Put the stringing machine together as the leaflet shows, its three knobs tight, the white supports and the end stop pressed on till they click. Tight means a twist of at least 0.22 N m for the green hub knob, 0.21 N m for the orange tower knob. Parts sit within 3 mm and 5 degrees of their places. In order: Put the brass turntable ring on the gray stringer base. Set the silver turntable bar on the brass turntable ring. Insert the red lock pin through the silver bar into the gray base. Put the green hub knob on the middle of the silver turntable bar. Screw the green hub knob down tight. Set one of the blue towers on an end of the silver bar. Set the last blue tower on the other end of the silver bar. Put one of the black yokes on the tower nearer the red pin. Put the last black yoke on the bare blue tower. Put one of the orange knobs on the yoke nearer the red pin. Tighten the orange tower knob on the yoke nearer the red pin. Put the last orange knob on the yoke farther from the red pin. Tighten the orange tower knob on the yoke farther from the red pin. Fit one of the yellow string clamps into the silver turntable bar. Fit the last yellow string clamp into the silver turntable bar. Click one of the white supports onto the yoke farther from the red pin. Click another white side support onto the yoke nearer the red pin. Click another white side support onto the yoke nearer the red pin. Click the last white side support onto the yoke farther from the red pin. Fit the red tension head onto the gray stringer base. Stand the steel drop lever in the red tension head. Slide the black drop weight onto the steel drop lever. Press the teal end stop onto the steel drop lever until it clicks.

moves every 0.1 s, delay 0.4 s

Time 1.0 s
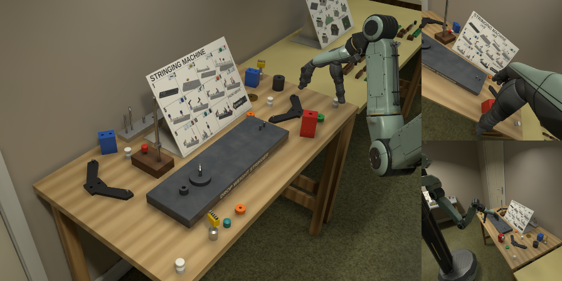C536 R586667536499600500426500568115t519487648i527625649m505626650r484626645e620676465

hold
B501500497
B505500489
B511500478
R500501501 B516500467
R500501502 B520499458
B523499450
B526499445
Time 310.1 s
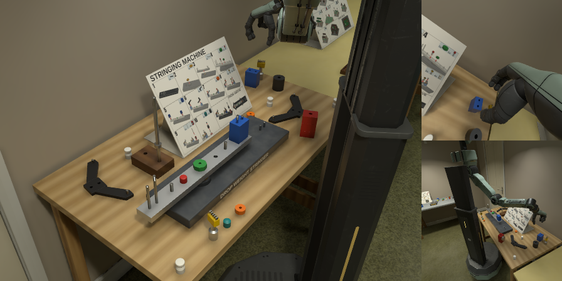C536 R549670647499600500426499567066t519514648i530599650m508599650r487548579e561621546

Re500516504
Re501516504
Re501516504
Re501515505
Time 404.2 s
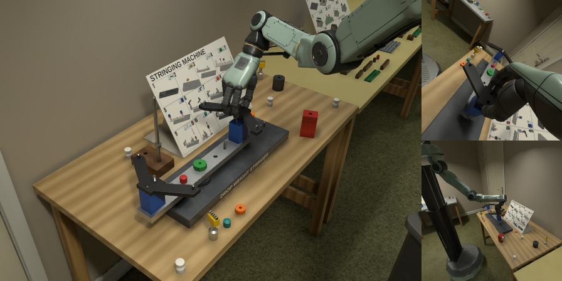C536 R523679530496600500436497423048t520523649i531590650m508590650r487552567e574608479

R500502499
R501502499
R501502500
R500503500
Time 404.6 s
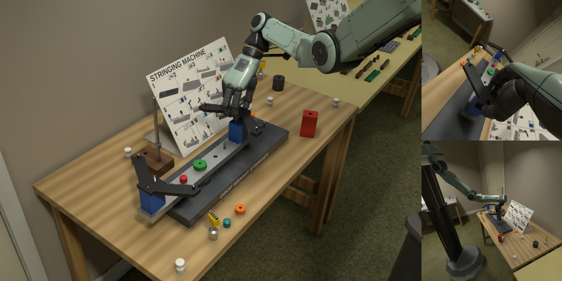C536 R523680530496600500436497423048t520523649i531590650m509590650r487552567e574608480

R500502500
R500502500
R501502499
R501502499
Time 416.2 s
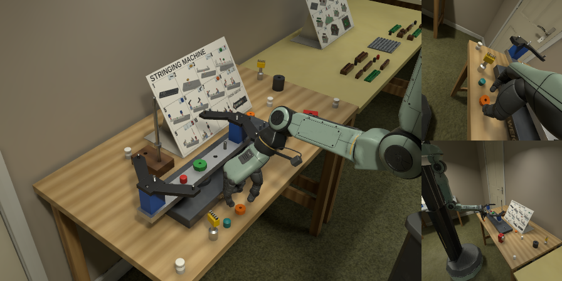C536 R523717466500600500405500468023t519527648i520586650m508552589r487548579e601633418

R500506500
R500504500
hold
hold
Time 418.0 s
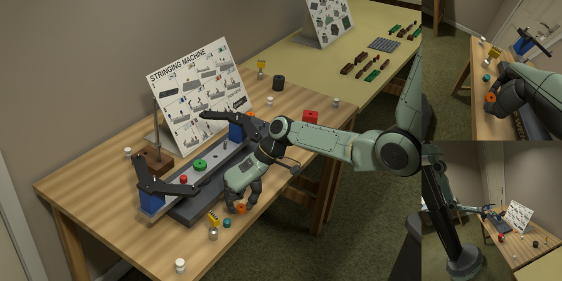C536 R523723466500600500405500468012t519534648i521578649m508552585r487549575e600633419

Rm500500497r500501497
Rm500501497r500501497
hold
Rm500501499r500502499
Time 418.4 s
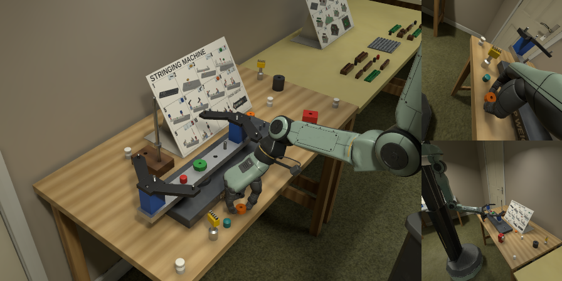C536 R523723466500600500405500468013t519533648i520578650m508553580r487549572e600633419

hold
hold
R500497500
R500492500
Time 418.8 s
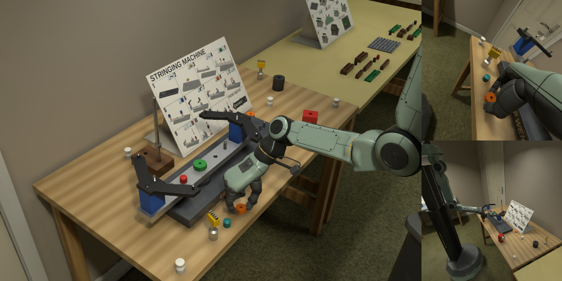C536 R523723466500600500405500468014t519533648i520579650m508554576r487551568e600633419

R500486500
R498481501
R494476502
R488473504
R482471505500499500500t501510498i501490498
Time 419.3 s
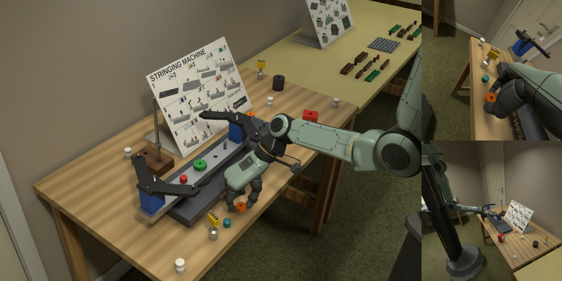C536 R523721466500600500405500468014t519533648i520579650m508554576r487552568e600633419

R477471505499498500500t501509498i501491498
R475472504499497500500
R473473503499497500500
R472474501499496500500
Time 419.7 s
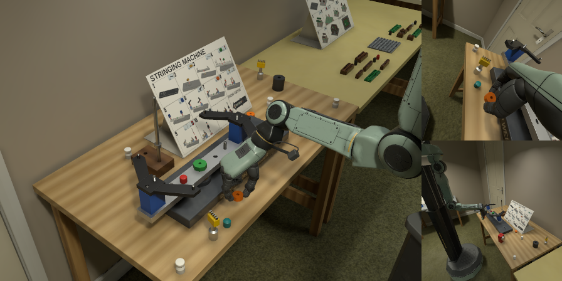C536 R519710467500600500405500468014t519533648i520579650m508554576r487552568e601633418

R472475499500494500500
R471475498500493500500
R470475496499492500500
R470476494499491501500
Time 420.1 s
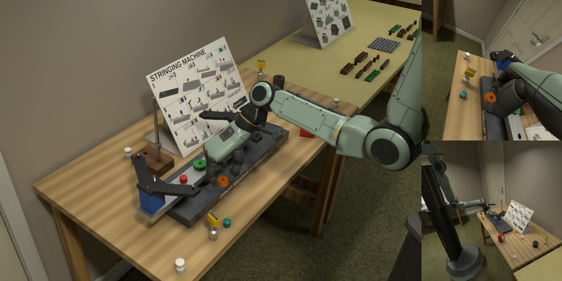C536 R506696469500600499407500463014t519533648i520579650m508554576r487552568e593632425

R471476493500491501500
R471476493500492500500
R471476493499492500500
R471478492499491500500
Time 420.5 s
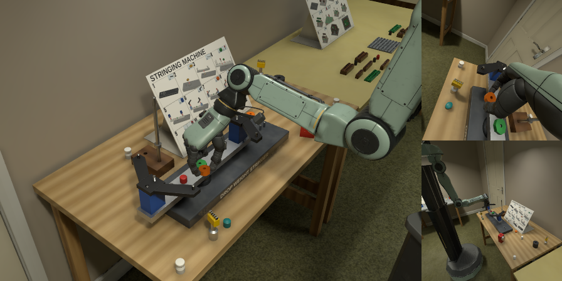C536 R495687467501600499411500454014t519533648i520579650m508554576r487552568e586631431

R471481491500490500500
R471484489500490501500
R472487487499490501500t501511497i501489497
R476490487499492500500t501514497i502487497
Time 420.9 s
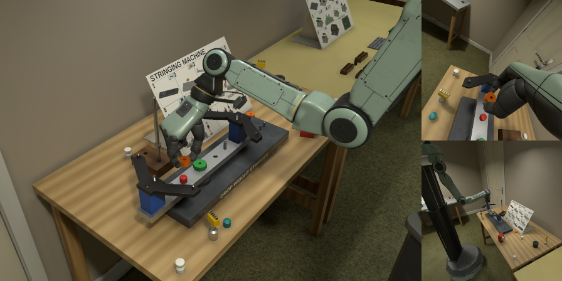C536 R481675463501600499419500441014t519533648i520579650m508554576r487552568e572627438

R481493488500493500500t502516496i503484496
R488496491500495501500t502518495i503482495
R493498495500497501500t501511497i501488497r500500499
R497499498t501508498i501491498
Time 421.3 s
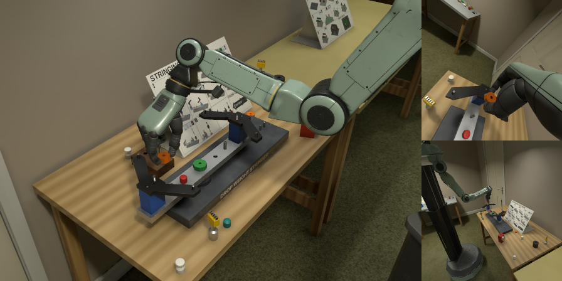C536 R468670458501600499429500430013t519534648i520579650m508554576r487552568e560622441

hold
Ri501491498
hold
hold
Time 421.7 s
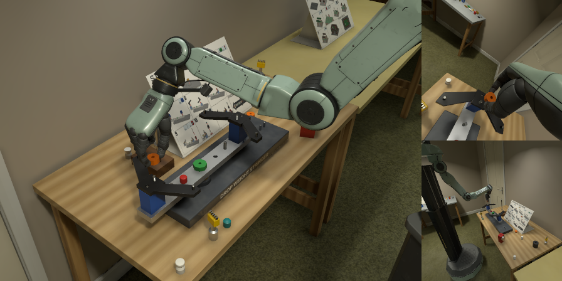C536 R465669455500600500433500426013t519534648i520578650m508554576r487552567e557620442

R501501499
R501502499
R500504498
R499506498
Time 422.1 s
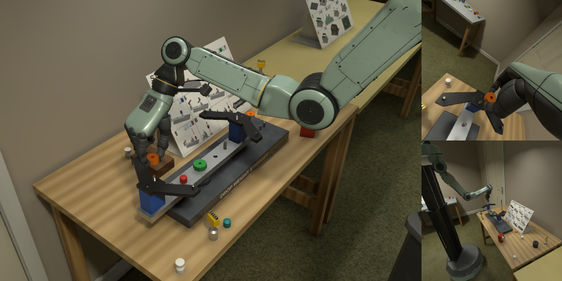C536 R465669455500600499433500426013t519534648i520579650m508554576r487552567e557620442

R500509498
R500510498
R501511498
R501510499
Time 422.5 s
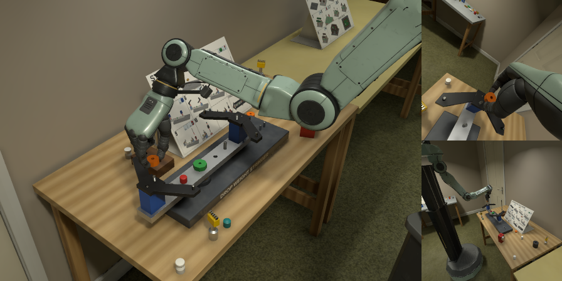C536 R465670455500600499433500426013t520534648i520579650m508554576r487552567e557620441

R501509499
R501507499
R500505499
hold
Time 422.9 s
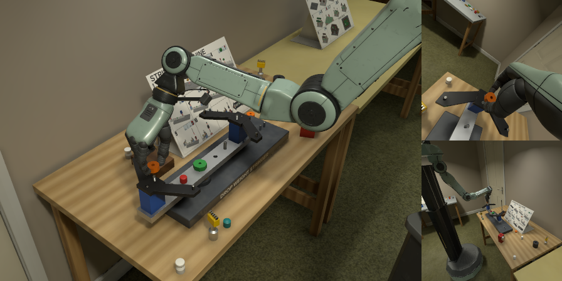C536 R465674454500600499433500426013t520534648i520579650m508554576r487552567e557620441

R499501500
hold
hold
hold
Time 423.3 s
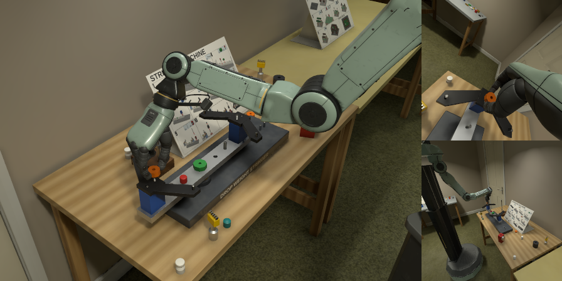C536 R465677453500600499433500426013t520534648i520579650m508554576r487552567e558621441

hold
R500500501
R500500502
R500501502500499500500
R501501501
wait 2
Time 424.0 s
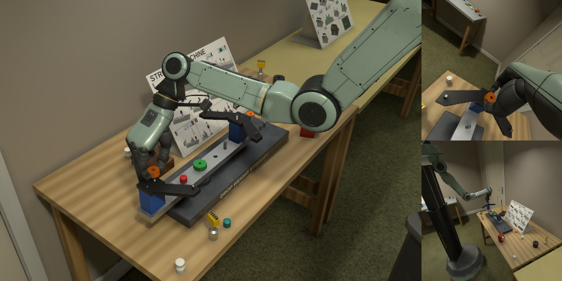C536 R465678454500600499433500426013t520534648i520579650m508554576r487552567e557620441

hold
R500500500
R500501500
R500502500
R500502500
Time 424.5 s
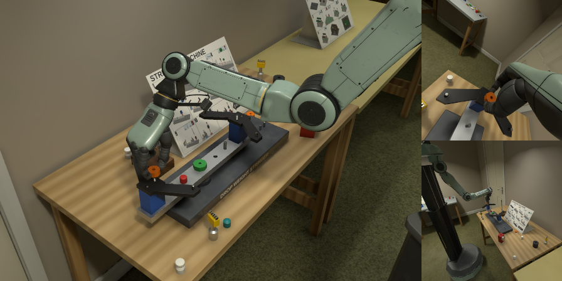C536 R465678454500600499433500425013t520534648i520579650m508554576r487552567e557620441

R500502500
R500502500
R500502500
R500502500
R500503500
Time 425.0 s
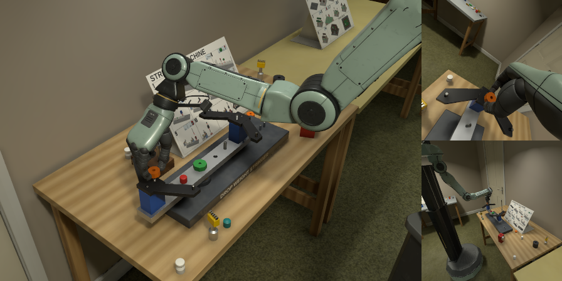C536 R465679454500600499433500425013t520534648i520579650m508554576r487552567e557620441

hold
R500502500
R500503500500501500500
R500503500
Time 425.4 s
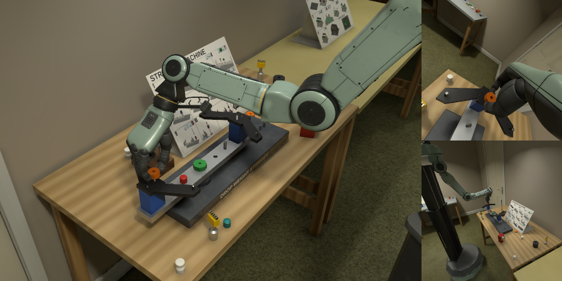C536 R465679454500600499433500425013t520534648i520579650m508554576r487552567e557620441

R500503500
hold
R500500500t501512497i502488496r500500501
Rt501513497i502486496
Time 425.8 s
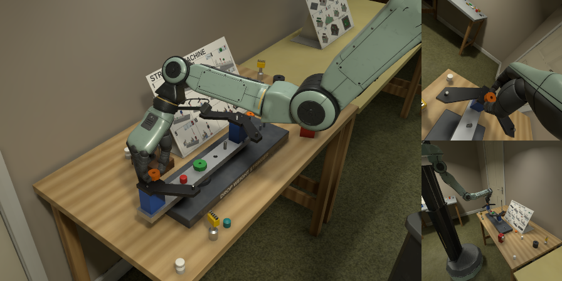C536 R465681454500600499433500426013t520534648i520579650m508554576r487552567e557620441

Rt501514497i502486496
hold
hold
hold
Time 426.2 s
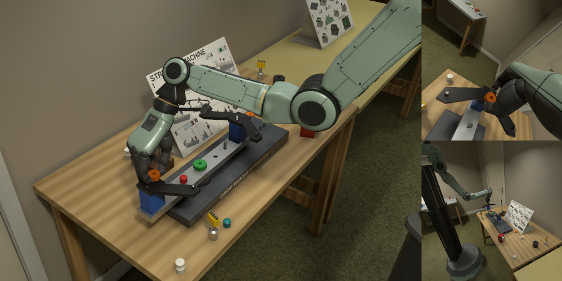C536 R465681454500600499433500426013t520534648i520578650m508554576r487552567e557620441

Rt501511497i502489497r500500499
R500500501500506500500t500509498i501490498
R500501500500513500500
R500501500500519500500t500511497i501489497
R500501500500524500500t501513497i502487497
R499501501500526500500t502515496i503484496
